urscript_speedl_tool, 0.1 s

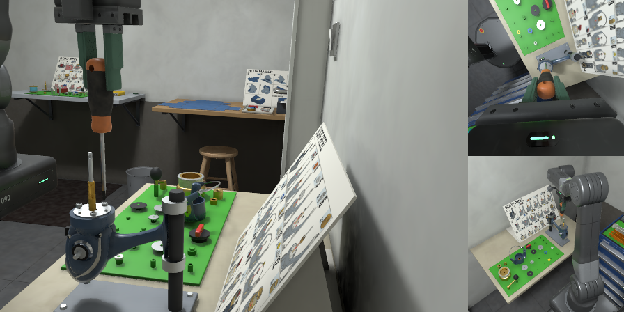R -180 41 549, 2 100 3, 90 0 -44, 31. Base. Camera 373, 1 25 97, 100 -5 0

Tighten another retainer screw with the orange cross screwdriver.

speedl(in_tool([-0.002, 0.002, 0.037, 0.00, 0.00, -0.06]), a=5)
rq_move(254)
set_base([0.000, 0.000, 0.00])
